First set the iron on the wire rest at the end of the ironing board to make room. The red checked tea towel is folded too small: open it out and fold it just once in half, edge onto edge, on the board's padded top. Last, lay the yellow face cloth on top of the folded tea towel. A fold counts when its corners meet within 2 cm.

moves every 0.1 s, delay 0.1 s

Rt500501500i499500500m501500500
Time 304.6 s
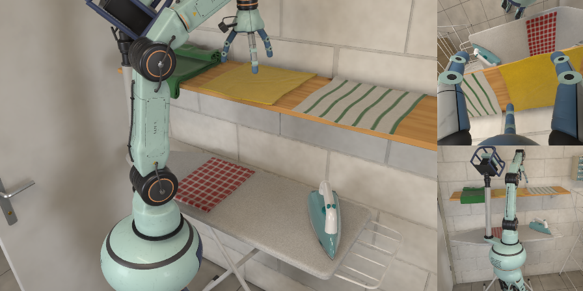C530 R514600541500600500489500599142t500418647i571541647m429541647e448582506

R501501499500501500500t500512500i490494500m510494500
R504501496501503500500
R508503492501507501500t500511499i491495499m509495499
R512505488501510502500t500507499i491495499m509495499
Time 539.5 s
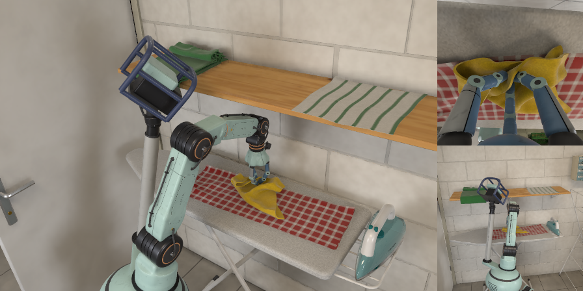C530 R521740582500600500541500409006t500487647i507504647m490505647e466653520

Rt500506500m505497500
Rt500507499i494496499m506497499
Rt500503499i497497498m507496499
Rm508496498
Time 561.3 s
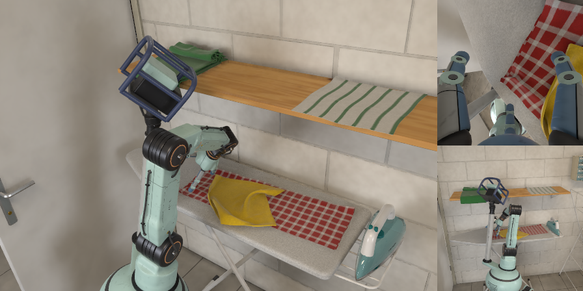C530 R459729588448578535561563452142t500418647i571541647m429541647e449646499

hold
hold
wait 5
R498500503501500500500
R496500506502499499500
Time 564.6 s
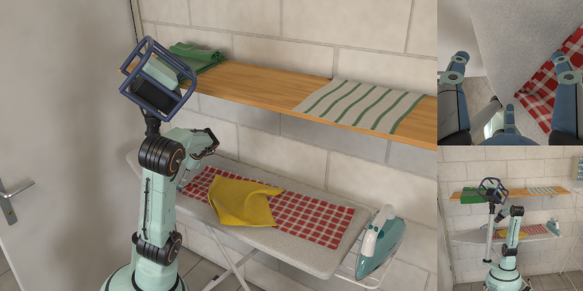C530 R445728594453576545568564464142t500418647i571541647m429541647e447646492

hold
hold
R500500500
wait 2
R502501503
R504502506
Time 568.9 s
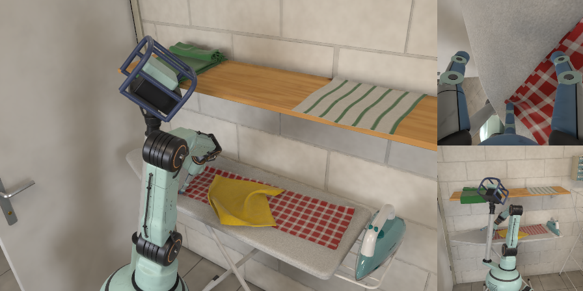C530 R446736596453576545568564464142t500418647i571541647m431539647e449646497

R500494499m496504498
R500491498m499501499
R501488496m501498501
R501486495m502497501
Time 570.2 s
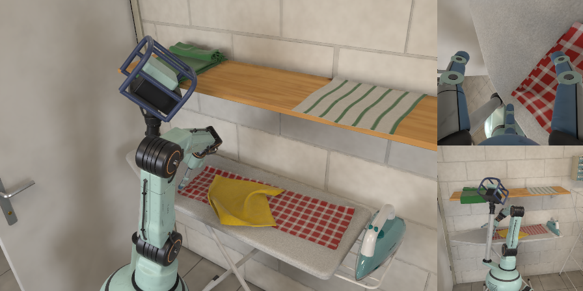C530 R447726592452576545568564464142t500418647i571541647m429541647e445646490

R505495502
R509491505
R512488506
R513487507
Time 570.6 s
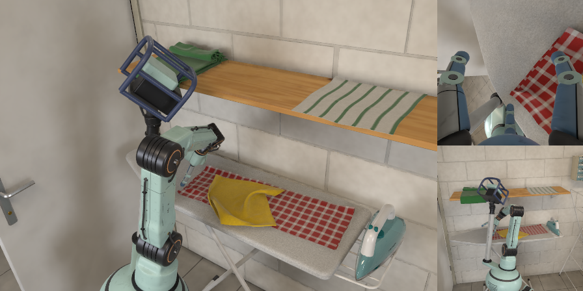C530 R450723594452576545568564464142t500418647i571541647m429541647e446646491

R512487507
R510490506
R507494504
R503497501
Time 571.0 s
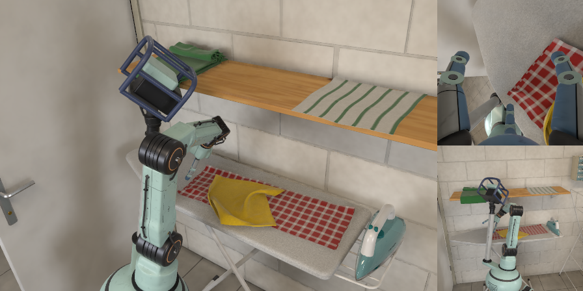C530 R455718596452576545568564464142t500418647i571541647m429541647e447646494

hold
hold
hold
R503499495499500500500
R506498487499501499500
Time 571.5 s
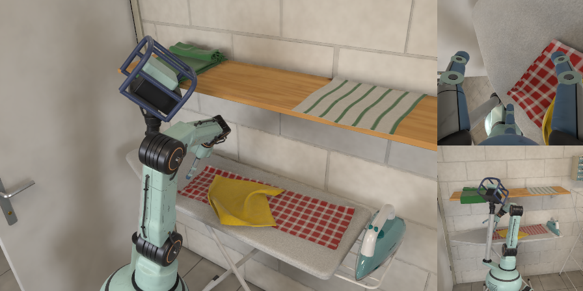C530 R455718596452576545568564464142t500418647i571541647m429541647e447646494

R512497476498501498500
R516496466496501498500
R520495459495502498500
R523494455494502498500
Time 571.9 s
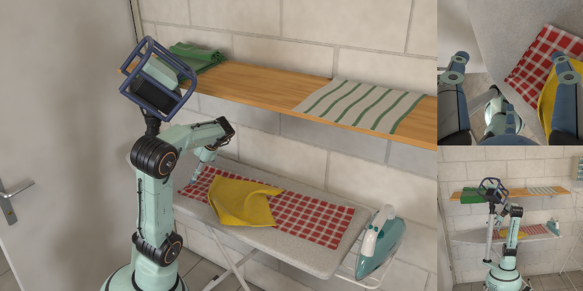C530 R461716584455578543569561461142t500418647i571541647m429541647e442646489

R523493454494502498500
R523493454494501498500
R524493452494501497500
R524492452494501496500
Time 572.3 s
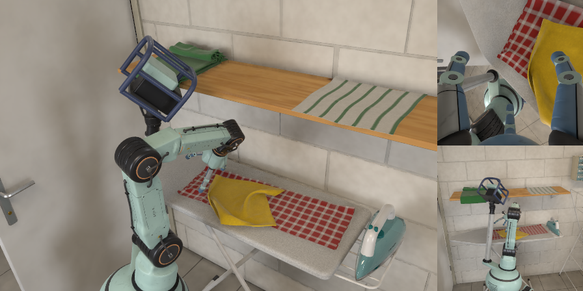C530 R471713563458582538569556454142t500418647i571541647m429541647e431646486

R523491452494501497500
R524491451494501497500
R524491452494500497500
R524491451494500496500
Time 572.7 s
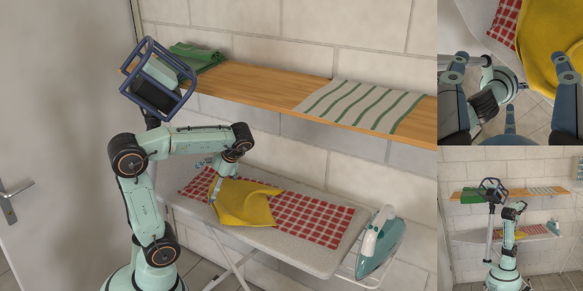C530 R481709541463587533570549449142t500418647i571541647m429541647e423645492

R524492451494501496500
R523491453494501497500
R522492457494500498500
R519493461495500498500
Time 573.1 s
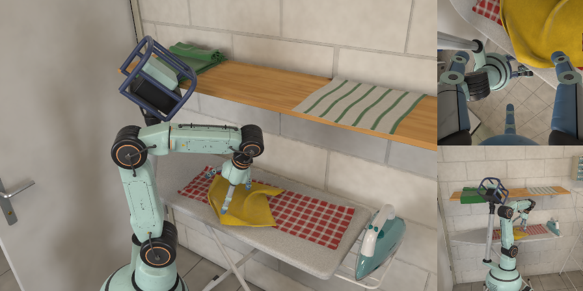C530 R491705520468591527572542445142t500418647i571541647m429541647e424645503

R514495471496500498500
R509497483497500498500
R505499491
hold
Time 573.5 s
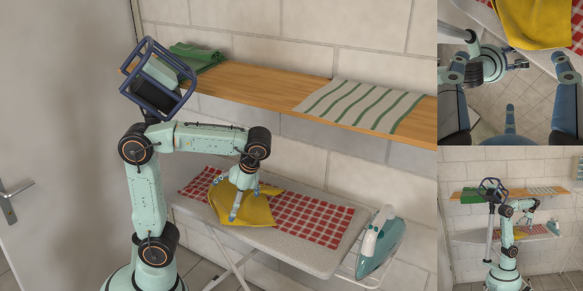C530 R496703509470593524573538443142t500418647i571541647m429541647e429645507

hold
hold
hold
hold
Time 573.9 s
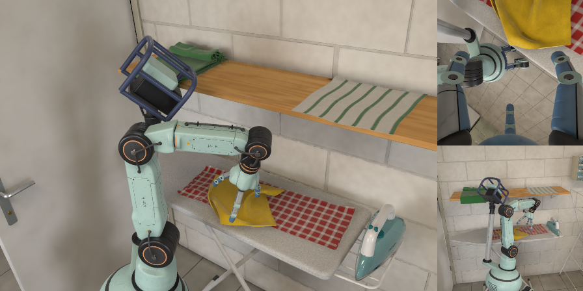C530 R497703509470593523573538443142t500418647i571541647m429541647e429645507

hold
hold
hold
hold
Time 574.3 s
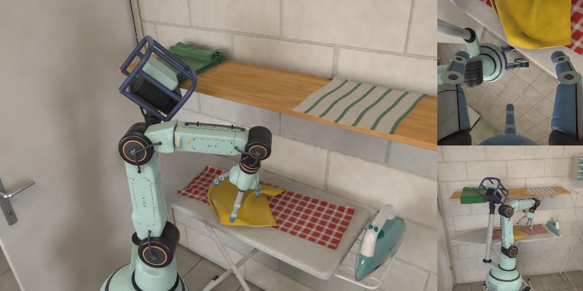C530 R497703509470593523573538443142t500418647i571541647m429541647e429645507

done
